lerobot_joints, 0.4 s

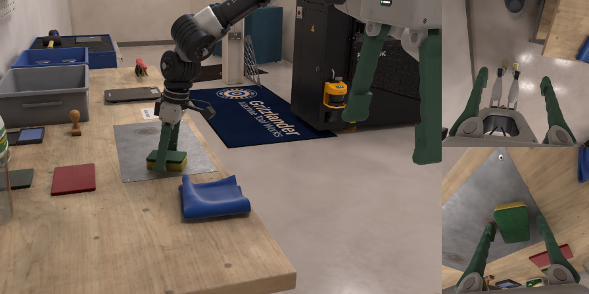R joints -28 128 13 75 -37 22 -40, 595 -693 25, 18 -8 -98, 43 90 0, 99. L joints 169 -2 -104 97 -66 48 -167, 432 -33 316, 0 0 -100, 0 -100 0, 124. Torso joints 441. Camera 744 380 490, -25 -89 -37, -96 27 -1
{"right_j1.pos": -27.9, "right_j2.pos": 127.6, "right_j3.pos": 12.6, "right_j4.pos": 74.8, "right_j5.pos": -36.9, "right_j6.pos": 22.4, "right_j7.pos": -39.6, "right_grip.pos": 80, "left_j1.pos": 168.7, "left_j2.pos": -1.7, "left_j3.pos": -103.7, "left_j4.pos": 97.4, "left_j5.pos": -66.3, "left_j6.pos": 47.6, "left_j7.pos": -166.9, "left_grip.pos": 100, "t1.pos": 441.2}

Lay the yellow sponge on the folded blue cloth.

{"right_j1.pos": -27.8, "right_j2.pos": 127.6, "right_j3.pos": 12.6, "right_j4.pos": 74.8, "right_j5.pos": -36.9, "right_j6.pos": 22.5, "right_j7.pos": -39.7, "right_grip.pos": 44, "left_j1.pos": 168.7, "left_j2.pos": -1.6, "left_j3.pos": -103.7, "left_j4.pos": 97.4, "left_j5.pos": -66.3, "left_j6.pos": 47.6, "left_j7.pos": -166.9, "left_grip.pos": 100, "t1.pos": 441.2}
